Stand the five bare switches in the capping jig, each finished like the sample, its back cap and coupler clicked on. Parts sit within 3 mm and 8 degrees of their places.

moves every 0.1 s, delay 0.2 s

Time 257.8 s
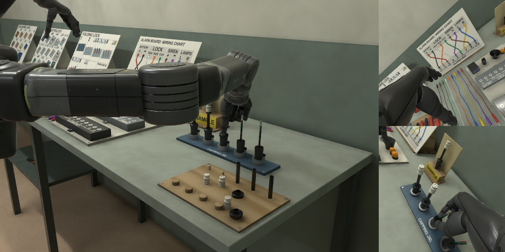C519 R525578485483599502527503596000t515536624i516557625m506544569r490541561l479540555e491529393 L382519584499600500426499432096t515512623i521394624m504394625r487393622l472396602e306523570

Rt500498499i499503500
Rt500497500i499504501
Rt500492500i499511501m500500502r500500502l500500502
Rt500489500i499517500l501499503
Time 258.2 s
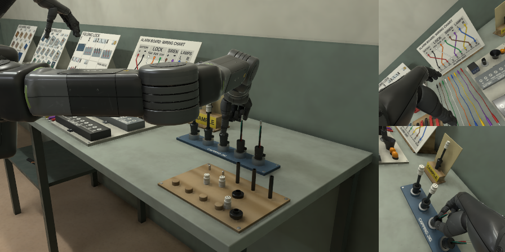C519 R525578485483599502527503596002t515534624i516557624m506544569r490540561l479540554e491529392 L382519584499600500426499432096t515512623i521394624m504394625r487393622l472396602e306523570

Ri499518500m500500502r500500502l501498503
Ri499508500m500500502r500500502l500499503
Ri500499500m500500503r500500502
Rr500500502
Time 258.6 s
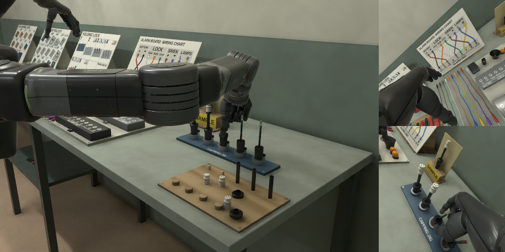C519 R525579485483599502527503596020t515524624i515573625m506544571r490540563l479539557e491529392 L382519584499600500426499432096t515512623i521394624m504394625r487393622l472396602e305523570

Ri500497500
R499500500r500500501
R499501500
R499503500
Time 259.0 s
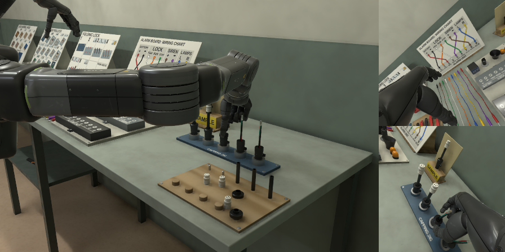C519 R525578485483599502527503596021t515522624i515573625m506544574r490540565l479539559e491529392 L382519584499600500426500432096t515512623i521394624m504394625r487393622l472396602e305523570

R500503499
R500503499
R500502500
R500502500
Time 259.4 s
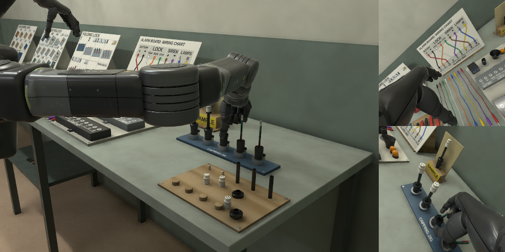C519 R525580485483599502527503596021t515522624i515572625m506544574r490540566l479539559e491530392 L382519584499600500426499432096t515512623i521394624m504394625r487393622l472396602e305523570

hold
hold
hold
R499499499t500504500i500496500
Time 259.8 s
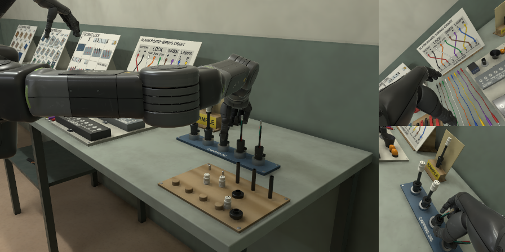C519 R525581485483599502527503596021t515522624i515572625m506544574r490540566l479539559e491530393 L382519584499600500426499432096t515512623i521394624m504394625r487393622l472396602e305523570

hold
Rt500504500i500496500
Rt500504500i500496500
hold
Rt500504500i500496500
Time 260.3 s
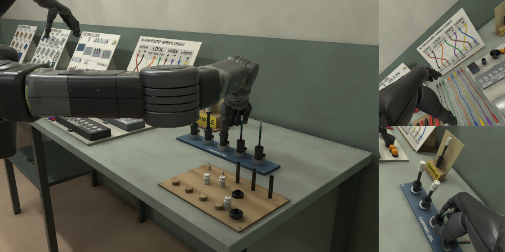C519 R525581485483599502527503596015t515526624i515568625m506544574r490540566l479539559e491530392 L382519584499600500426499432096t515512623i521394624m504394625r487393622l472396602e305523570

Rt500499500i500496500
Rt500502499i500498499
Rt500507498i501494498m500500498r500501498l500500499
Rt501513497i501491497m500500497r500500497l501500497
Rm500500497
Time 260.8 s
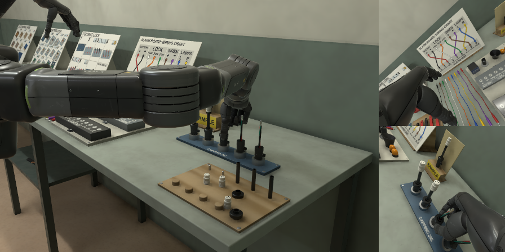C519 R525581485483599502527503596012t515527624i515565625m506544574r490540566l479539559e491530392 L382519584499600500426499432096t515512623i521394624m504394625r487393622l472396602e305523570

Rt501510498m500500497r500500497l501501497
Ri502490498m500500497r500500497l501501498
Rm500500497l500500498
Rm500500497r500500497l500500498
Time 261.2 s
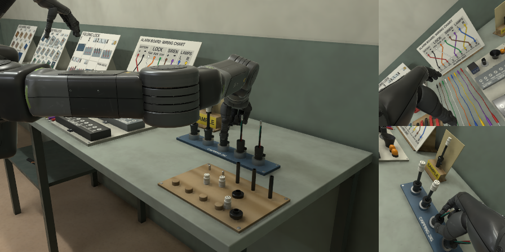C519 R525581485483599502527503596010t515529624i515565625m507544570r490540562l479539556e491530392 L382519584499600500426499432096t515512623i521394624m504394625r487393622l472396602e305523570

hold
Rm500500497r500501497l500501498
R499498499
R499497499m500500497r499501498l500501498
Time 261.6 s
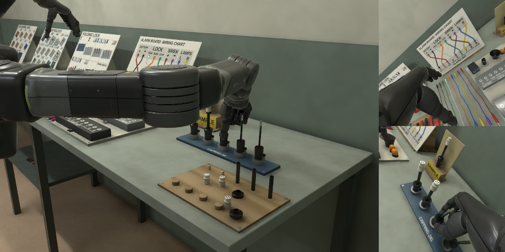C519 R525581485483599502527503596011t515529624i516565625m507544567r491540559l479540553e491530392 L382519584499600500426499432096t515512623i521394624m504394625r487393622l472396602e305523570

R500496499
R500496500
R499496500m500501499r500502499l500501499
R499497500
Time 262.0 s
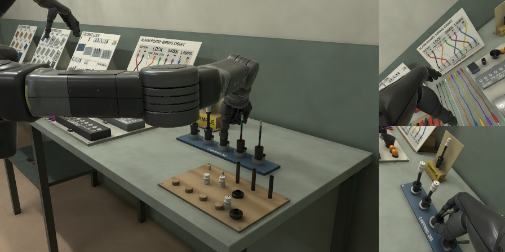C519 R525580485483599502527503596011t515529624i516565625m507544563r490541557l479541551e491530392 L382519584499600500426499432096t515512623i521394624m504394625r487393622l472396602e305523570

hold
hold
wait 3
R499501499
R499502499
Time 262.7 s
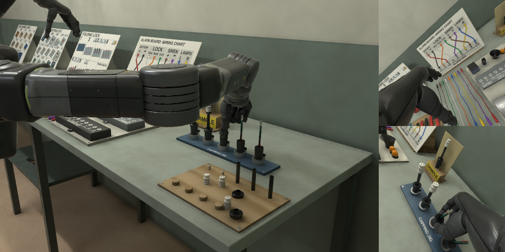C519 R525579485483599502527503596011t515529624i516565625m507545563r490543556l478542550e491530393 L382519584499600500426499432096t515512623i521394624m504394625r487393622l472396602e305523570

R499502499
hold
R500500499
R500500499
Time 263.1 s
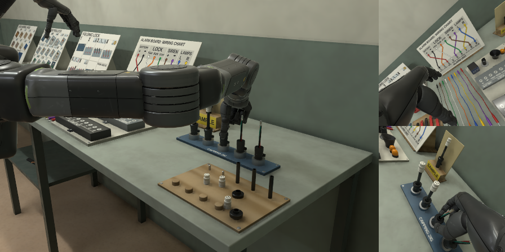C519 R525581485483599502527503596011t515529624i516565625m507545563r490543556l478542550e491530392 L382519584499600500426499432096t515512623i521394624m504394625r487393622l472396602e305523570

Rt502510497
R499499500
hold
hold
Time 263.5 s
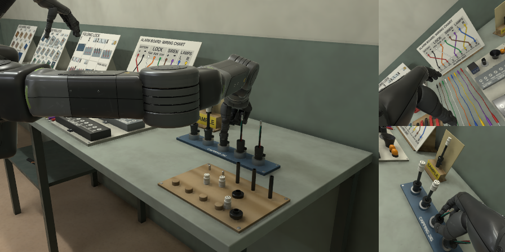C519 R525581485483599502527503596011t516529624i516565625m507545563r490543556l478542550e491530392 L382519584499600500426499432096t515512623i521394624m504394625r487393622l472396602e305523570

hold
Rt500505499i500495499
Rt499500500i500499500
Rt500499500i500501500
Rt500498500i500502500
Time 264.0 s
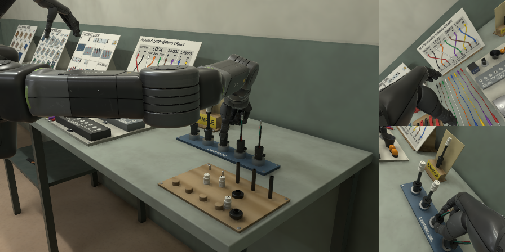C519 R525581485483599502527503596011t516529624i515565625m507545563r490543556l478542550e491530392 L382519584499600500426499432096t515512623i521394624m504394625r487393622l472396602e305523570

Rt500498500i500502500
Rt500497500i500503500
Rm500500501
Rm500499504r500499504l500499503
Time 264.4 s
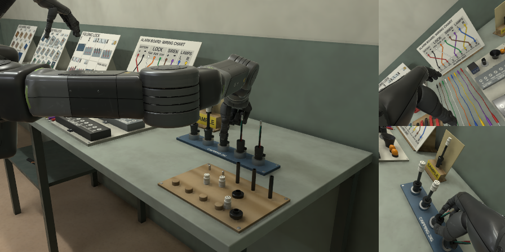C519 R525581485483599502527503596015t516526624i515568626m507545563r490543556l478542550e491530393 L382519584499600500426499432096t515512623i521394624m504394625r487393622l472396602e305523570

Rt500499500m500499506
Rt500499500m500500506r500498507l501498506
Rm500500506l500499503
Rm500499505r500501503
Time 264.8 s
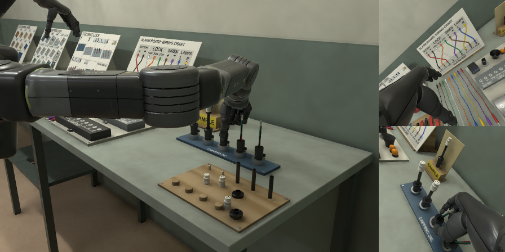C519 R525581485483599502527503596018t516525624i516570626m507544567r490542559l478541553e491530393 L382519584499600500426499432096t515512623i521394624m504394625r487393622l472396602e305523570

Rm500500502r500500502l500500502
Rm500500502r500500502
R499498499r500499502
R499497499l500500502
R499494499
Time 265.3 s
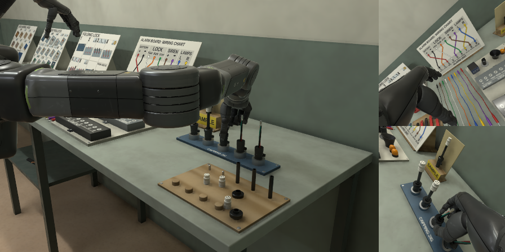C519 R525581485483599502527503596018t516524624i516570626m507544573r490541564l478540557e491530393 L382519584499600500426499432096t515512623i521394624m504394625r487393622l472396602e305523570

R499492499r500500501l501499501
R499491499
R499493499
R499494500
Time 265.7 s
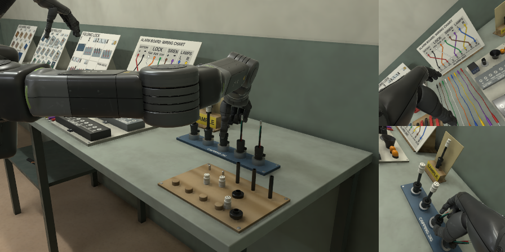C519 R525579485483599502527503596018t516524624i516570626m507544574r490541566l478539559e491530392 L382519584499600500426499432096t515512623i521394624m504394625r487393622l472396602e305523570

R499495500
hold
hold
R500498499
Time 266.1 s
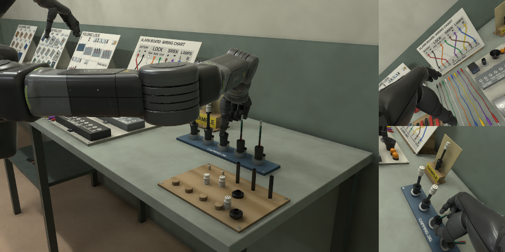C519 R525577485483599502527503596018t516524624i516570626m507544574r490540566l479539559e491529392 L382519584499600500426499432096t515512623i521394624m504394625r487393622l472396602e305523570

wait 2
Rt499502500i499497500
Rt500507500i500491500
Rt499509500i500491500
Rt500504500i500495499r500500499
Rt500499500i500497499r500499500
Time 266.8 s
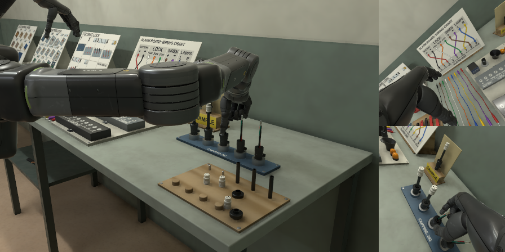C519 R525577485483599502527503596014t515526624i515567626m507544574r490540566l479539559e491529392 L382519584499600500426499432096t515512623i521394624m504394625r487393622l472396602e305523570

Rt500503500i500497500
Rt500503500
Rt500504500
Ri500497499r500501500
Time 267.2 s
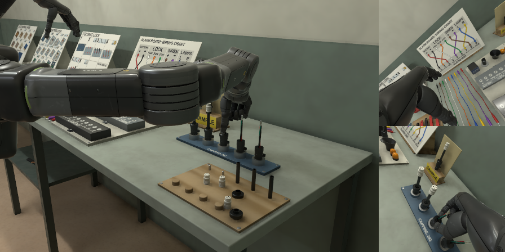C519 R525577485483599502527503596005t515532624i516560625m507544574r490540566l479539559e491529392 L382519584499600500426499432096t515512623i521394624m504394625r487393622l472396602e305523570

Rt500506499i501493498m500500498r500501498l500501499
Rt500500499i500499500m499500500r500501500l500500501
Rt500503499i500497499m499500500r500500499l500500499
Rt500499501i499504501m500500502r500500501l500500501
Rt500498501i500502501m500500501
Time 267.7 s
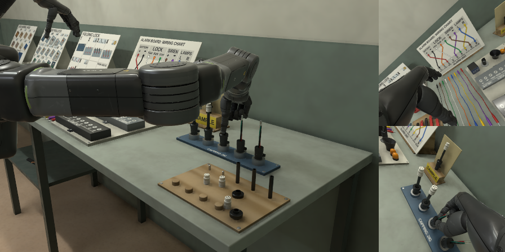C519 R525577485483599502527503596000t515536624i516555625m506544573r490541565l479539559e491529392 L382519584499600500426499432096t515512623i521394624m504394625r487393622l472396602e305523570

Rt500502499i500498499m500500499r500500499l500501500
R499500500t500500501i500501500m500499500r499500500l500500501
Rt500500501m500500501
R500501499t500499501m500500501r500500501l500499500e500497501
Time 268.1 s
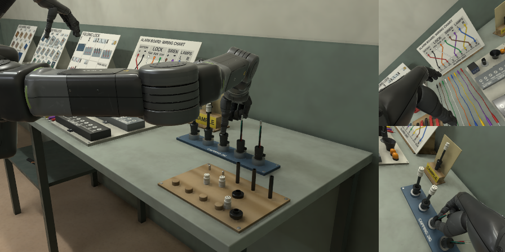C519 R525577485483599502527503596000t515535624i516557625m506544574r490540566l479539559e491529392 L382519584499600500426499432096t515512623i521394624m504394625r487393622l472396602e305523570

R500502499
R499502499
R499502499
R499502498
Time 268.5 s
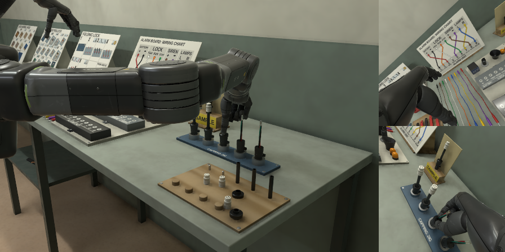C519 R525577485483599502527503596001t515535625i516558625m506544575r490540566l479539560e491528392 L382519584499600500426499432096t515512623i521394624m504394625r487393622l472396602e305522570

R499503498
R499504497t500500499
R499505497
R499506497
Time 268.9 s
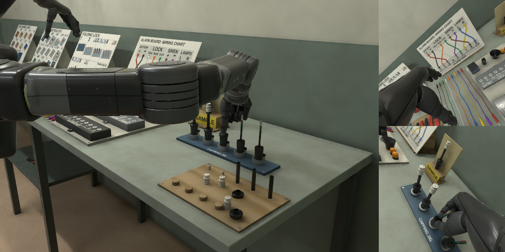C519 R525578485483599502527503596001t515535625i516558625m506544575r490540566l479539559e491529392 L382519584499600500426499432096t515512623i521394624m504394625r487393622l472396602e305522570

R499506497499500501500
Rt500503499i500498499m500500499
R498507497t501507498i501494498m500500497r500500497l500501498
Rl501500497
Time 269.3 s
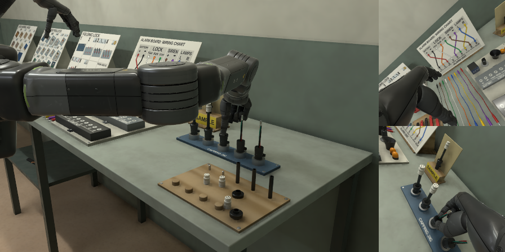C519 R525578485483599503527502596001t515535624i516558625m506544575r490540566l479539559e491529392 L382519584499600500426499432096t515512623i521394624m504394625r487393622l472396602e305522570

Rt501505499m500500497r500500497l501500497
Rm500500497r500500497l501501498
Rm500500497r500500497l500501498
Rm500500497r500500497l500501498
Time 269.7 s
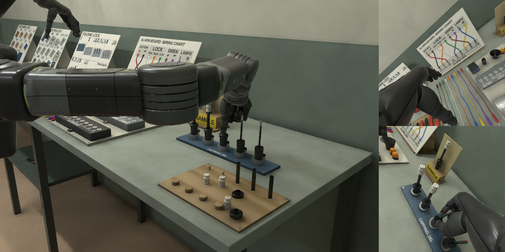C519 R525578485483598503527502596000t515537623i516557624m506544572r490540563l479539557e491529392 L382520584499600500426499432096t515512623i521394624m504394625r487393622l472396602e305523570

hold
Rm500500497r500501498l500501498
hold
hold
R499505497t500502499i500498499
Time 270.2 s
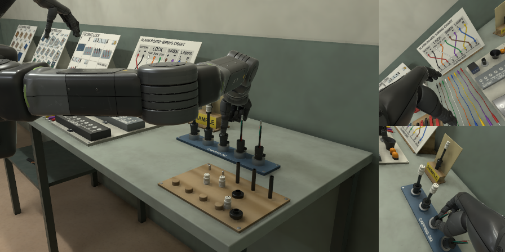C519 R525578485483598503527502596000t515537624i516557624m506544567r490541559l479541553e491529392 L382519584499600500426499432096t515512623i521394624m504394625r487393622l472396602e305523570

Rt500499500i500499500m500500501r500499501l500500501
R499503498i500501500
R499501498t500499500i500502500
R500500499t500498500i500503500
R500499499t500497500i499504500
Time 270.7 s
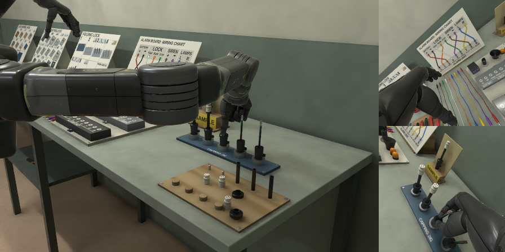C519 R525578485483598502527503596000t515535624i516557624m506544567r490540559l478541554e491529392 L382519584499600500426499432096t515512623i521394624m504394625r487393622l472396602e305523570

R500498499t500490500i499512501m500500502r500500502l500499502
R500497500t500489500i498516501m500499504l501498503
Rt500491501i499515501m500499505l500499504
Ri499504501r500500502l501499503
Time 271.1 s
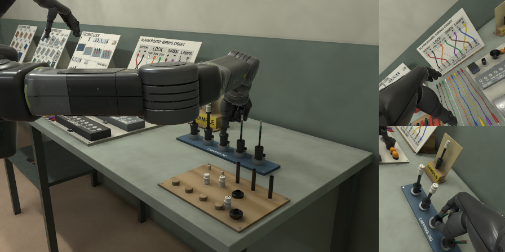C519 R525578485482598502527503596007t515531624i516562624m506544568r490540560l478541554e491529392 L382519584499600500426499432096t515512623i521394624m504394625r487393622l472396602e305523570

Ri500498500m500500503l500500502
Rr500500502l500500502
Rr500500502
Rr500500502
